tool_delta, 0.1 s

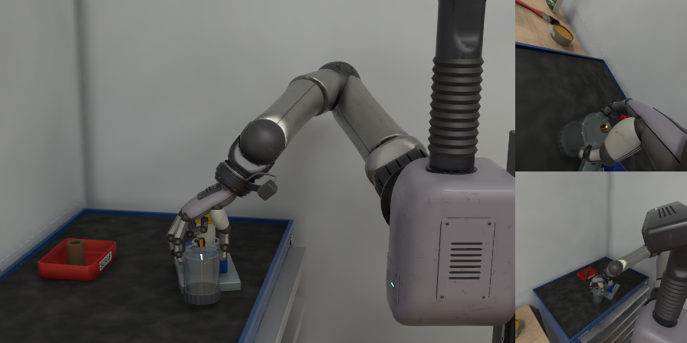R -86 445 1181, 0 100 1, -99 0 -12, 50, tips 13 9 105, 20 71 105, 5 70 105, -8 34 50. Base. Camera 532, 0 25 97, 100 0 0

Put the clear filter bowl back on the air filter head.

R498499434500500448485t501519497i498489499m500488498r500501499
